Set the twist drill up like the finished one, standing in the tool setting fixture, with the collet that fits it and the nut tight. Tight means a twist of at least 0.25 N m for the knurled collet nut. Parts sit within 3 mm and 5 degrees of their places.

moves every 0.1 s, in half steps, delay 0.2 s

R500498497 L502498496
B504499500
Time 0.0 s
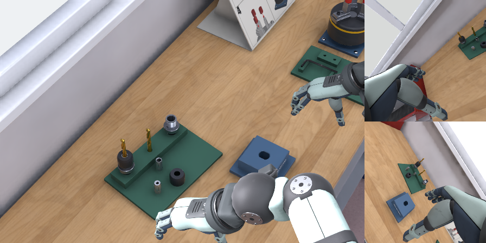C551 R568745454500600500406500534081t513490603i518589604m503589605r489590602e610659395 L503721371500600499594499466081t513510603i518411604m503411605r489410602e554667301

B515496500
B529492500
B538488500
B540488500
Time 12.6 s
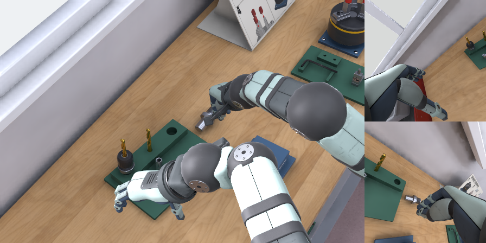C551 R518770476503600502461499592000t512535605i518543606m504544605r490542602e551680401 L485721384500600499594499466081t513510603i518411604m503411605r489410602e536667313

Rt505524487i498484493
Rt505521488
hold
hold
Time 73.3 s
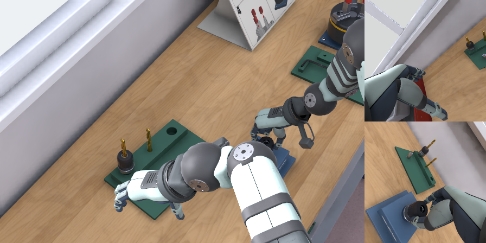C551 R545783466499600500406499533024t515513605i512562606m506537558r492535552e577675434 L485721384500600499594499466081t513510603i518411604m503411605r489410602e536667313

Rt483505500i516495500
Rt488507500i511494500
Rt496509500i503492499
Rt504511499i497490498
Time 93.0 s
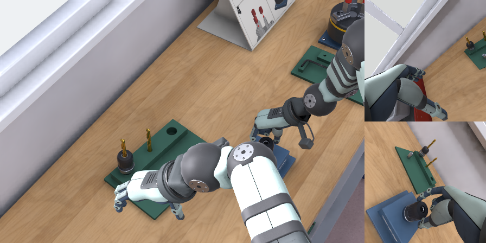C551 R545784466499600500406499533014t497520605i529556605m506537558r492534553e577675434 L485721384501600499594499466081t513510603i518411604m503411605r489410602e536667313

Ri494492498
Rt509505500i493492498
Rt510506499i492493497
Rt512506498i492493497
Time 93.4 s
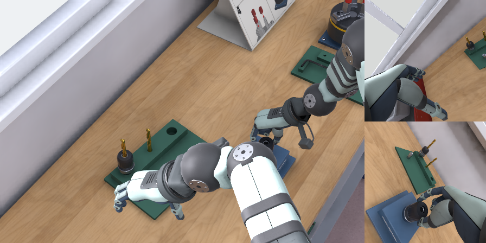C551 R545784466499600500406499533014t500520605i526556605m506537558r492534553e577675434 L485721384501600499594499466081t513510603i518411604m503411605r489410602e536667313

Rt511507498i492492497
Rt511508498i493491498
Rt509509498i495490498
Rt507510498
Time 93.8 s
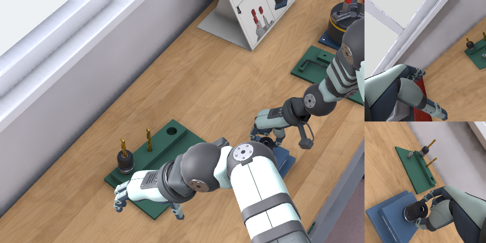C551 R545784466499600500406499533020t508516604i517559605m506537558r492534553e577675434 L485721384501600499594499466081t513510603i518411604m503411605r489410602e536667313

Rt503498500i498502500
Rt501495500i498505500
Rt500495500i500504500
Rt494498500i506502500
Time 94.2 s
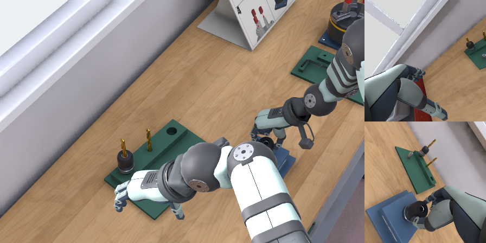C551 R545784466499600501406499533023t514514604i512561605m506537558r492534553e577675434 L485721384500600499594499466081t513510603i518411604m503411605r489410602e536667313

Rt487501500i513498500
Rt483505500i516495500
Rt487507500i512493500
Rt495509500i504492499
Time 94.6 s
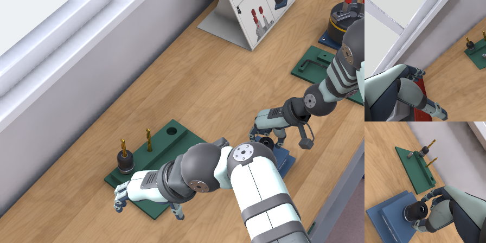C551 R545784466499600500406499533026t505511605i521563605m506537558r492534553e577675434 L485721384501600499594499466081t513510603i518411604m503411605r489410602e536667313

Rt503511500i497490499
Rt507512500i494489498
Rt508507500i494491498
Rt508506500i494492498
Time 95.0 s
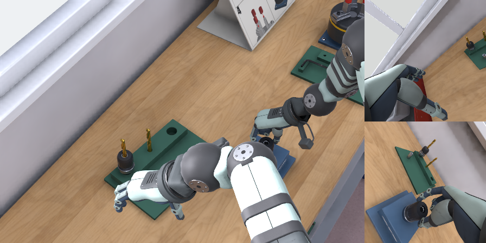C551 R545784466499600500406499533013t498521605i528555605m506537558r492534553e577675434 L485721384501600499594499466081t513510603i518411604m503411605r489410602e536667313

Rt509506499i494493497
Rt510506499i493493497
Rt511506499i492493497
Rt512507499i492492498
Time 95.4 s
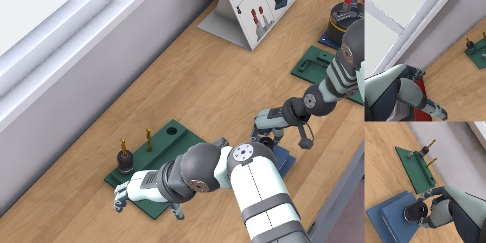C551 R545784466499600500406499533015t500519605i525557605m506537558r492534553e577675434 L485721384501600499594499466081t513510603i518411604m503411605r489410602e536667313

Rt511508499i492491498
Rt510509498i494491498
Rt508510498
Rt504499500i498501500
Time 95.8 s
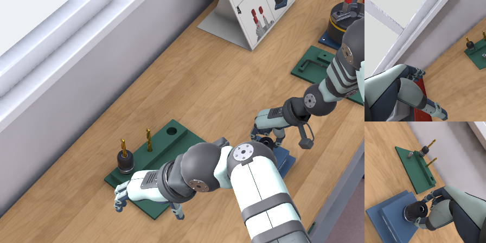C551 R545784466499600500406499533020t509516605i515560605m506537558r492534553e577675434 L485721384500600499594499466081t513510603i518411604m503411605r489410602e536667313

Rt502496500i499504500
Rt501495500i499505500
Rt497497500i503503500
Rt490500500i510500500
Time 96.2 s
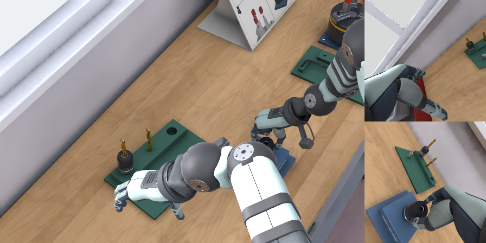C551 R545784466499600500406499533024t514513605i512562605m506537558r492534553e577675434 L485721384500600499594499466081t513510603i518411604m503411605r489410602e536667313

Rt484504500i515496500
Rt485506500i515494500
Rt492508499i508493499
Rt501510500i500491499
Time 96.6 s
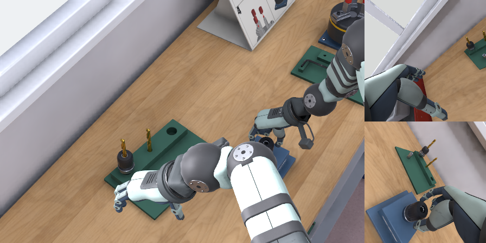C551 R545784466499600500406499533024t501513605i524562606m506537558r492534553e577675434 L485721384501600499594499466081t513510603i518411604m503411605r489410602e536667313

Rt506512499i494489498
Rt509508500i494490498
hold
Rt508505500i494492498
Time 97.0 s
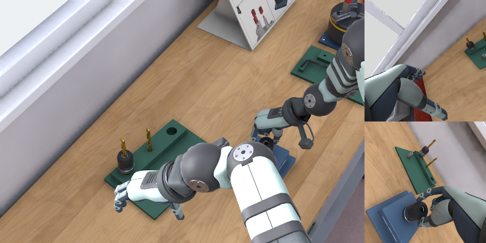C551 R545784466499600500406499533012t498521605i528555605m506537558r492534553e577675434 L485721384501600499594499466081t513510603i518411604m503411605r489410602e536667313

Rt509506500i493493498
Rt510506499i492493498
Rt511506498i492493497
Rt511507498i492492497
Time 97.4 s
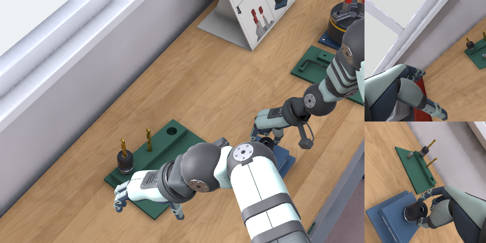C551 R545784466499600500406499533016t502519605i524557606m506537558r492534553e577675434 L485721384501600499594499466081t513510603i518411604m503411605r489410602e536667313

Rt511509498i493491497
Rt509510498i495490498
Rt504500500i496500500
Rt502497500i498503500
